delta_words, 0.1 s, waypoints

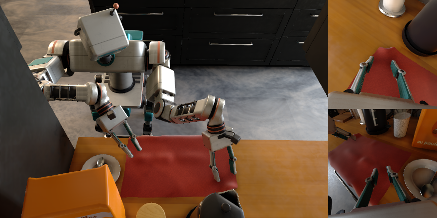R -116 831 474, 53 64 -55, -71 -1 -70, 31. L 235 856 392, 24 81 -53, -91 0 -41, 60. Camera 1791, 0 77 63, 100 0 0

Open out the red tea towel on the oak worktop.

R right 1 down 18 near 33 tipnear 3 cw 8 tipright 3 L left 17 down 3 away 16 tipaway 0
